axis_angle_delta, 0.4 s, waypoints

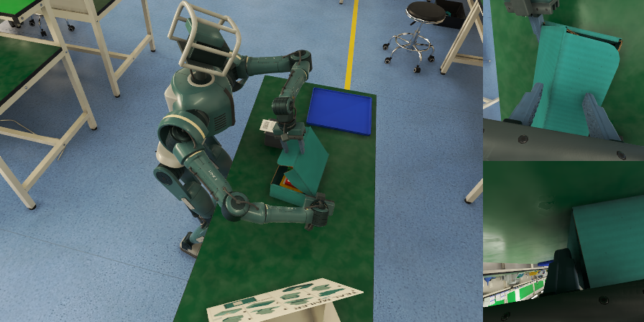R 568 -83 47, -8 82 -57, -100 -10 0, 0. L 427 -28 219, 35 -1 -94, -94 2 -35, 56. Base. Camera 538 -976 1215, -21 62 -76, 93 35 3

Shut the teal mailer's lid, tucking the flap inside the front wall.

right position: 0.0 0.0 0.0; gripper: 0.0
left position: -0.7 0.2 -3.9; rotation: -0.01 -1.00 0.00 7.5; gripper: 4.6
